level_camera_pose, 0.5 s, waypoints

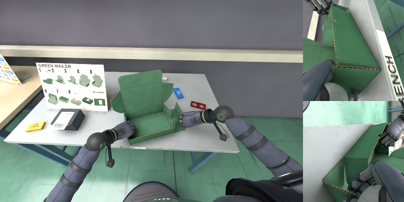R 188 558 355, -6 77 64, -94 17 -29, 0, tips 18 35 124, 22 48 124, 5 47 123, -12 45 121, -28 49 109. L -143 604 307, -17 84 51, -92 5 -38, 4, tips 13 -48 123, 21 -65 124, 4 -68 124, -13 -70 121, -27 -73 109. Base. Head -10 48. Camera 623, 0 74 67, 100 0 0
R547639339494577564406517471000t500500500i500500500m500500500r500500500l500500500 L464651327483584551408505462004t500500500i500500500m500500500r500500500l500500500 B500500500 E500500

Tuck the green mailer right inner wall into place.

R546639349505588547406519473009t499495500i500508501m500508501r500509500l500509500 L464654327484584552407505463000t506470483i499513497m500504499r500504499 B500500501
